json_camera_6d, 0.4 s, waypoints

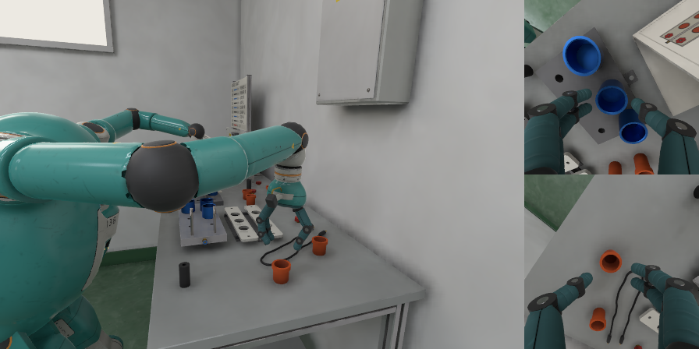R 48 152 639, -5 97 24, -89 -15 43, 54, tips 0 -36 145, 12 35 147, -12 35 147. L -289 47 1222, -3 98 19, 28 -18 94, 55, tips 0 37 145, 12 -35 146, -12 -36 147. Base. Camera 390, 2 -98 -22
{"right": {"position": [0.048, 0.152, 0.639], "rotation": [-0.453, 0.190, -0.871, -0.890, -0.152, 0.430], "gripper": 0.054, "thumb": [0.000, -0.036, 0.145], "index": [0.012, 0.035, 0.147], "middle": [-0.012, 0.035, 0.147]}, "left": {"position": [-0.289, 0.047, 1.222], "rotation": [-0.959, -0.088, 0.271, 0.282, -0.177, 0.943], "gripper": 0.055, "thumb": [0.000, 0.037, 0.145], "index": [0.012, -0.035, 0.146], "middle": [-0.012, -0.036, 0.147]}, "base": [0.000, 0.000, 0.000]}

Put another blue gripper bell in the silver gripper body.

{"right": {"position": [0.048, 0.155, 0.639], "rotation": [-0.454, 0.188, -0.871, -0.889, -0.159, 0.429], "gripper": 0.053, "thumb": [0.000, -0.036, 0.145], "index": [0.012, 0.035, 0.146], "middle": [-0.012, 0.035, 0.146]}, "left": {"position": [-0.290, 0.064, 1.226], "rotation": [-0.959, -0.089, 0.271, 0.282, -0.175, 0.943], "gripper": 0.041, "thumb": [0.000, 0.031, 0.145], "index": [0.012, -0.031, 0.146], "middle": [-0.012, -0.031, 0.147]}, "base": [0.000, 0.000, 0.000]}
